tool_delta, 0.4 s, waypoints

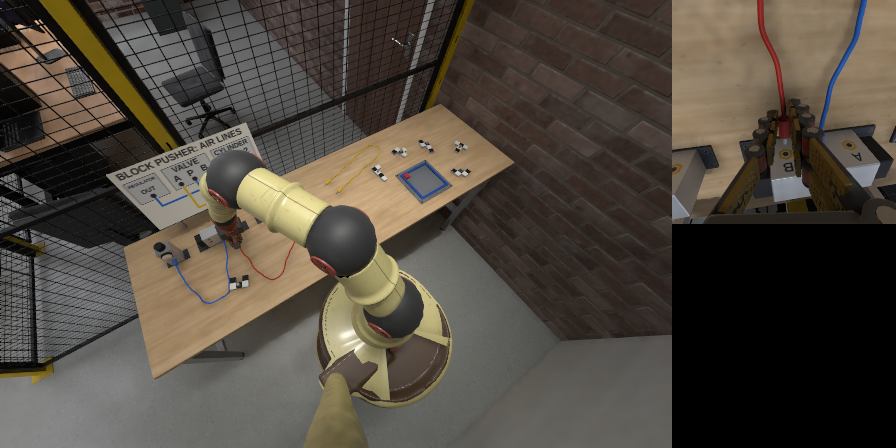R -432 978 436, -20 98 8, -84 -13 -52, 13. Base. Camera 1035, 0 88 47, 100 -1 0

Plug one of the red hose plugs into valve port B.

R480501501500499499493 B500500500
